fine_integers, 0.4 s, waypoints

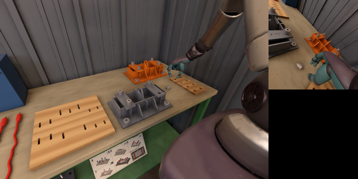R 539 -302 67, -4 8 -100, 89 45 0, 30, tips 15 24 124, 24 70 126, 6 70 125, -10 41 66, -22 39 60. Base. Camera 60 273 434, 71 -42 -56, -50 -87 1
53922,-30167,6659,-16057,-26165,-703,3037,1479,2445,12435,2404,6978,12554,616,6987,12546,-966,4061,6622,-2158,3879,5961,0,0,0

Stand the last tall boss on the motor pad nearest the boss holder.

54252,-29115,3591,-15327,-21374,-4661,3148,1484,2369,12437,2369,7015,12608,613,7039,12545,-967,4064,6638,-2146,3866,6013,-1,-10,1
